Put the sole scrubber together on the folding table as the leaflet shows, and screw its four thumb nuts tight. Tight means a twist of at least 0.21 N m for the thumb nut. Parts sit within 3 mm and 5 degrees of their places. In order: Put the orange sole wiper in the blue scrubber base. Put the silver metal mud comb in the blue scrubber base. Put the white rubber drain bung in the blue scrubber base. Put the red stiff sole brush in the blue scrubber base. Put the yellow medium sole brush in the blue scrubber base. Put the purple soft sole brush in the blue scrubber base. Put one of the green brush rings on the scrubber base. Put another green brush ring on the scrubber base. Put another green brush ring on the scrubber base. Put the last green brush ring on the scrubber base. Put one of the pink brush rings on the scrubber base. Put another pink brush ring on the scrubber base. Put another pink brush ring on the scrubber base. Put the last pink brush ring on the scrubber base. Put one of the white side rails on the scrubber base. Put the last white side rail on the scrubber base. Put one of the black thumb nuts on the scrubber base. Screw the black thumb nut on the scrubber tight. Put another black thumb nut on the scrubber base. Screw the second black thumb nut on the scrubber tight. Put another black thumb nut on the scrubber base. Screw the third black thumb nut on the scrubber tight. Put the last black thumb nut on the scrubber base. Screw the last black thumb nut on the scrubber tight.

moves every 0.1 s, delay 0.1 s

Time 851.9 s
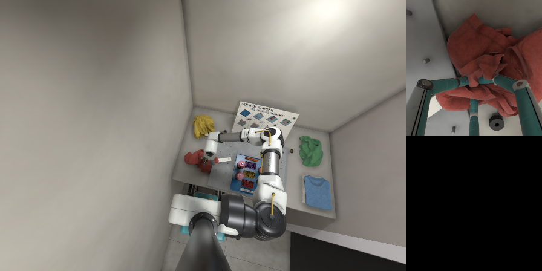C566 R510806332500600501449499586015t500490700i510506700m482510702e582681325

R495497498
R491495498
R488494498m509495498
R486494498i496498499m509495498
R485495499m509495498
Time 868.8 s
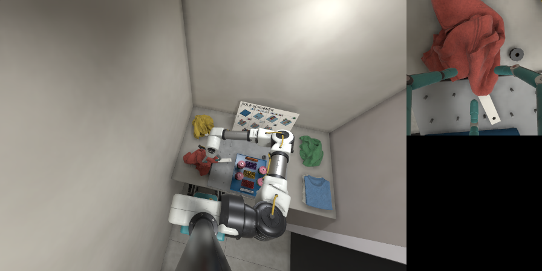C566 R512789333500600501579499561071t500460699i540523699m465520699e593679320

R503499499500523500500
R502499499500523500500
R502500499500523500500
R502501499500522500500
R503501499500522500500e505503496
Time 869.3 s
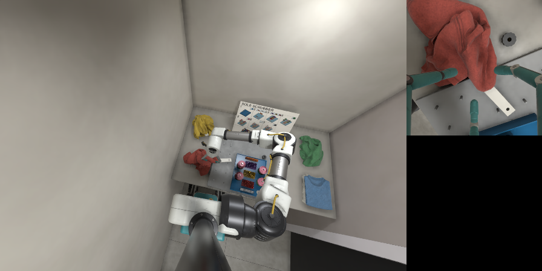C566 R514788333500600500595500530071t500460699i540523699m465520699e596682317

R503501499500522499500
R503500499500523499500
R503500499500523500500
R503500499501523500500
R503501499501522500500
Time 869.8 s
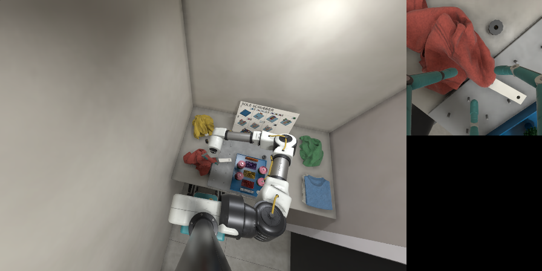C566 R517789333501600500600499499071t500460699i540523699m465520699e598683316

R502501499500522500500
R503501499500522500500
R503501499500523500500
R503500499500523500500
R502500499500523500500
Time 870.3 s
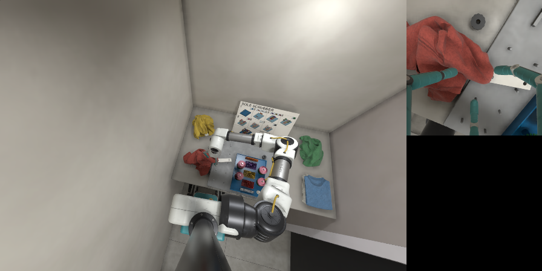C566 R518790333500600500595500468071t500460699i540523699m465520699e600686313

R502500499500522499500
R503500499500522499500
R503500499500522500500
R504500499500523500500
R504501499500522500500
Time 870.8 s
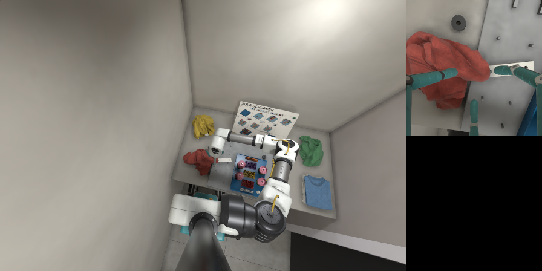C566 R520790333501600500582499443071t500460699i540523699m465520699e601688311

R503501499500521500500
R502500500500519500500
R501500499500516500500
R501499499500513499500
R501499499500510499500
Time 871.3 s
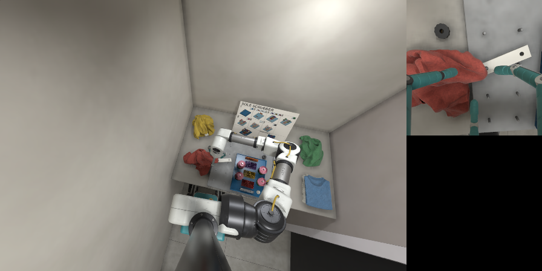C566 R522790333500600499561499421071t500460699i540523699m465520699e603691309

R500499500501508499500
hold
hold
R499499499500501500500
hold
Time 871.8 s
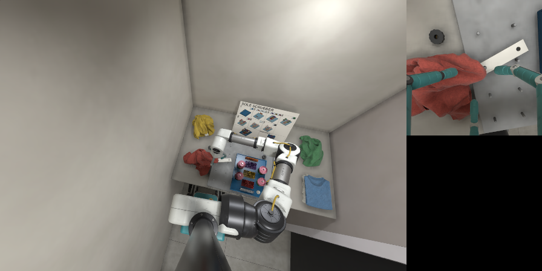C566 R522790333501600500554499416071t500460699i540523699m465520699e603691309

hold
hold
Rt500493500i512507500m494503500
hold
Ri512507500m495503500
Ri512507499
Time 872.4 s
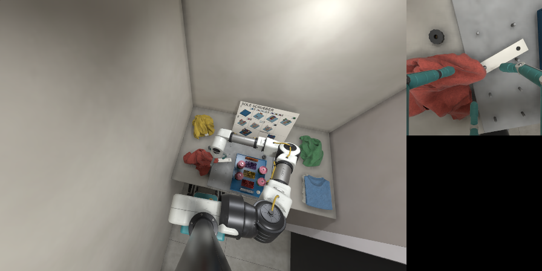C566 R522790333501600500553499415089t500453699i552530700m460523699e603691308

Ri510506499
Ri508505499
Ri505503500
Ri504502501
Ri503502501
Ri504502500
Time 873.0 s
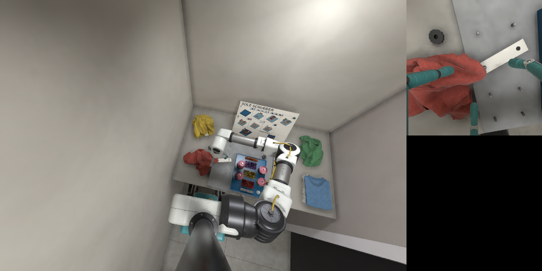C566 R522790333501600500553499416101t500453699i566538699m459523699e603691308

Ri503502500
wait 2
R499503500
R499506500
R499511500
R499513499
R499515499
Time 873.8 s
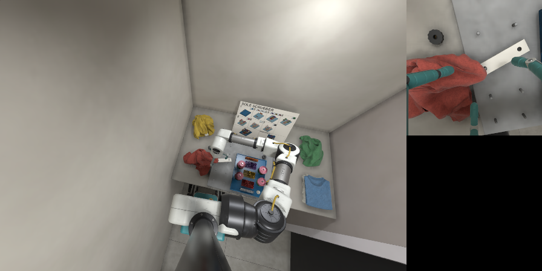C566 R522792333501600500553499416102t500453699i568539699m459523699e602692308

R499516500
R499515500e497504498
R499513500
R498510499
R499507499
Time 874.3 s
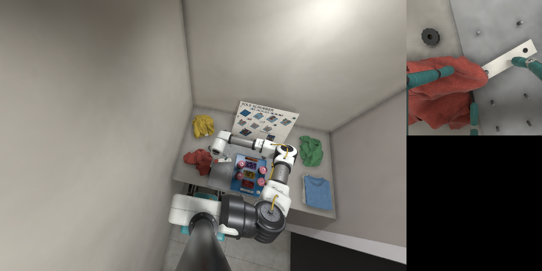C566 R523800333501600499553499415102t500453699i568539699m459523699e600695308

R499504499
hold
hold
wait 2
R499501500
R499503500
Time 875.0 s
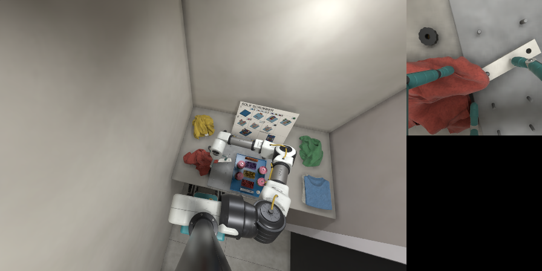C566 R522801333501600500553499416102t500453699i568539699m459523699e600696307

R499504499
R499505499
R499505499
R499505499
R499504499
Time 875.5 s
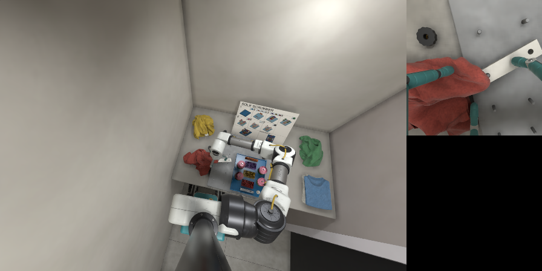C566 R523803333501600500553499415102t500453699i568540699m459523699e600697307

R499504499i500499500
R499504499i499499501
hold
Ri499499501
hold
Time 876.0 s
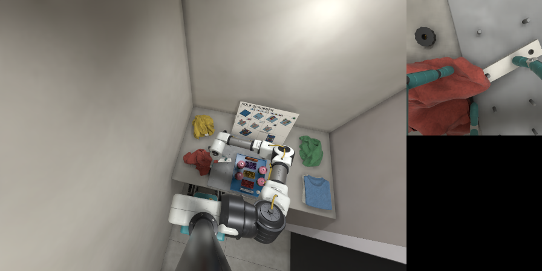C566 R523804334502600500553499415103t500453699i570540699m459523699e599697308

hold
hold
hold
hold
hold
hold
hold
hold
hold
Ri498499501
hold
hold
Ri499499501
hold
hold
hold
hold
hold
hold
hold
hold
Ri499499501
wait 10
Ri499499501
hold
hold
hold
hold
hold
hold
hold
hold
hold
Ri499499501
hold
hold
hold
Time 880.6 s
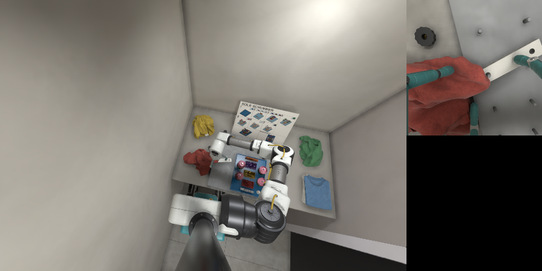C566 R523804334502600500553498415105t500453699i573541699m459523699e599697308

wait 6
Ri499499501
hold
Rt500502500m502499500
Rt500509501m508495501
Rt500507501m509495500
Rt500507501m509495500
Rt500508501m509495500
Rt500508501m509495500
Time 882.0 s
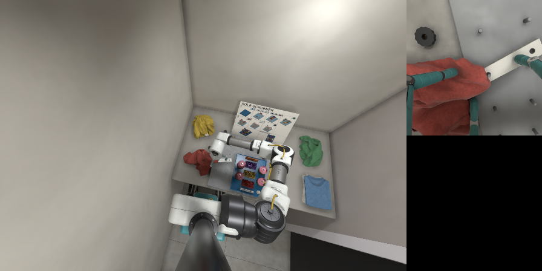C566 R523804334502600500553498415093t500461701i574541699m469518700e599697308

Rt500509500m509495500
Rt500510499m509495499
Rt500510499m509495499
Rt500509499i499499501m509495499
Rt500509500m508495499
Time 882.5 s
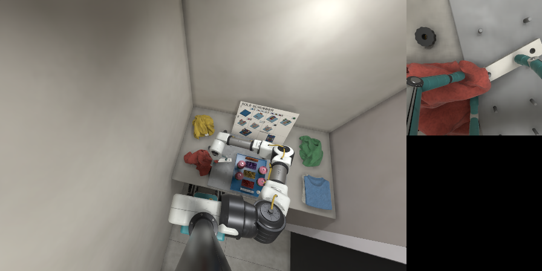C566 R523804334502600500553499415071t500477700i574542699m484509699e599697308

Rt500509500m508495499
Rt500509499m508495499
Rt500510498m509495498
Rt500511498m509495498
Rt500510498m508495498
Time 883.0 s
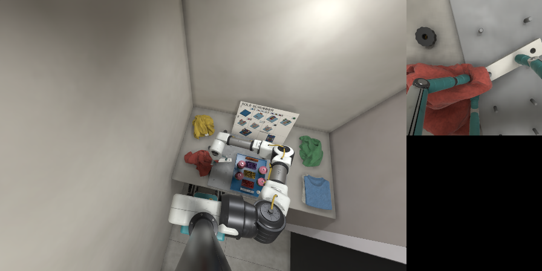C566 R523804334502600500553499415060t500485700i575542699m493506698e599697308

Rt500510498i499499501
Rt500511497
Rm506493497
hold
hold
Ri499499501
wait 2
